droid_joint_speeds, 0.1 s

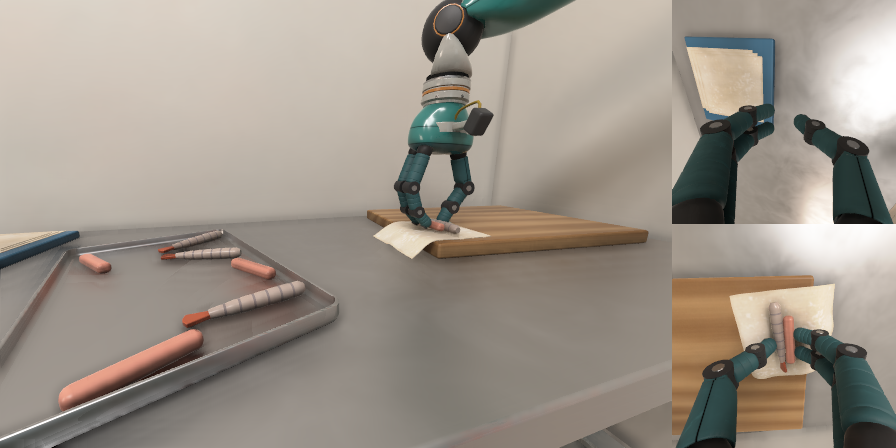R joints 143 81 -122 107 112 -68 -42, 498 -277 891, -1 3 -100, 7 100 3, 19, tips 0 -17 146, 12 18 147, -12 19 146. L joints 109 96 -71 118 95 -80 48, 495 323 938, 24 0 -97, -97 1 -24, 21, tips 0 20 145, 12 -18 147, -12 -18 147. Torso joints 381. Base. Head -18 12. Camera 184 -29 958, 93 -30 -21, -31 -95 0

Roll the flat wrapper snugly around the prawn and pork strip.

[0.00, -0.06, -0.01, 0.02, 0.01, 0.05, 0.06, 0.97, 0.000, 0.000, 0.000, 0.000, 0.000, 0.000, 0.000, 0.000, 0.000, 0.01, -0.01, 0.00, 0.00, 0.00, -0.01, 0.01, 0.83, 0.000, 0.000, 0.000, 0.000, 0.000, 0.000, 0.000, 0.000, 0.000, -0.001, 0.000, 0.000, 0.00, 0.00, 0.00]
